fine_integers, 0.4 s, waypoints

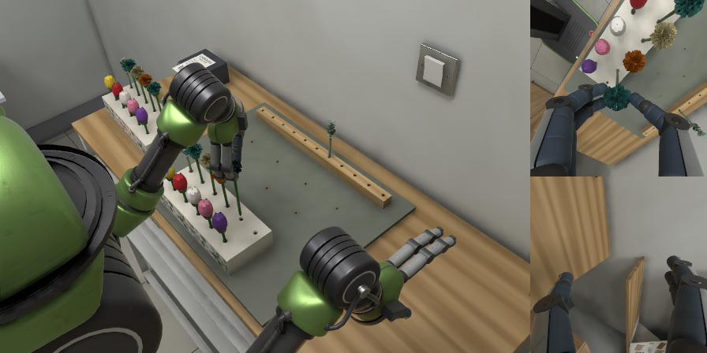R 521 -258 234, 88 -6 -47, 47 4 88, 126, tips 0 -75 146, 12 74 147, -12 74 147. L 454 154 230, 0 0 -100, 82 58 0, 29, tips 0 23 146, 12 -23 146, -12 -23 146. Base. Camera 103 -487 909, 39 59 -70, 78 -62 -8
52116,-25846,23382,15324,15433,8558,12610,0,-7488,14558,1152,7370,14671,-1151,7370,14671,45422,15394,22955,-14421,-27888,-8,2948,0,2327,14557,1152,-2322,14594,-1151,-2340,14595,0,0,0

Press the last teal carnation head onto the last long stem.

52071,-25822,23403,15386,15458,8575,12610,0,-7483,14560,1151,7360,14675,-1152,7360,14675,45234,15518,18768,-14533,-27808,25,1473,0,1085,14208,1152,-1343,14332,-1152,-1272,14320,-12,45,1
